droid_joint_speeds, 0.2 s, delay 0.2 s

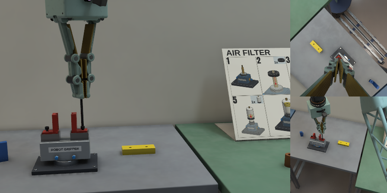R joints 44 40 92 0 48 9, 623 -575 191, -1 0 -100, 80 60 -1, 4. Torso joints 155. Camera 597 257 336, -15 -97 -20, -99 15 0

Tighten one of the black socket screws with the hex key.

[0.00, 0.00, 0.01, -0.01, -0.02, 1.54, 1.00, 0.000]
